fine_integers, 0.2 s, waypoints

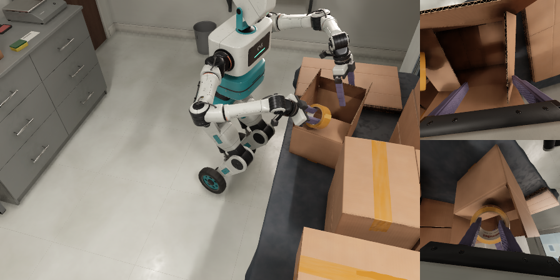R 542 -199 237, 40 71 -59, -76 61 22, 49. L 601 -2 246, 33 2 -94, -5 100 0, 128. Base. Camera 861 -1326 1248, -44 54 -71, 81 58 -6
54222,-19855,23735,-8790,21236,7257,4926,60115,-179,24628,-760,28006,195,12800,0,0,0

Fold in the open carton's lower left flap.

54229,-19884,23754,-8792,21221,7287,8030,60267,-3477,23325,-737,27935,152,12800,7,-1,-1
